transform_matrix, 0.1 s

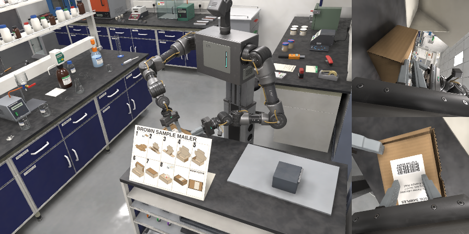R 522 12 974, -5 38 -92, 100 4 -4, 51. L 463 101 976, 89 -40 -23, 21 -8 97, 9. Base. Camera 1415 1117 1995, -53 -65 -54, -73 68 -9
right matrix: -0.023 0.999 -0.049 0.522 0.923 0.040 0.382 0.012 0.384 -0.036 -0.923 0.974; gripper: 0.051
left matrix: 0.407 0.210 0.889 0.463 0.913 -0.083 -0.398 0.101 -0.010 0.974 -0.226 0.976; gripper: 0.009
base: 0.000 0.000 0.000

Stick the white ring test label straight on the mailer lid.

right matrix: -0.013 0.998 -0.054 0.524 0.930 0.032 0.367 -0.004 0.369 -0.045 -0.928 0.968
left matrix: 0.403 0.224 0.887 0.464 0.915 -0.091 -0.392 0.102 -0.007 0.970 -0.242 0.972; gripper: 0.010
